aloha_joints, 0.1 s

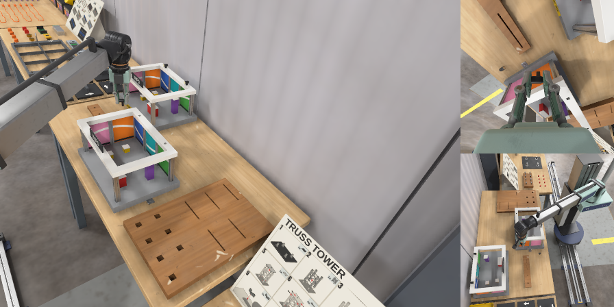R joints 67 99 209 209 0 -99 -25, 388 -797 159, 0 0 -100, -67 -74 0, 20. Torso joints 604. Base. Camera -575 -186 805, 44 -66 -61, -75 -64 15
[1.170, 1.730, 0.209, 0.209, 0.002, -1.733, -0.433, 0.21, 0.604, 0.000, 0.000, 0.000]

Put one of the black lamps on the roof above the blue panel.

[1.211, 1.757, 0.209, 0.209, -0.006, -1.756, -0.685, 0.13, 0.604, 0.000, 0.000, 0.000]
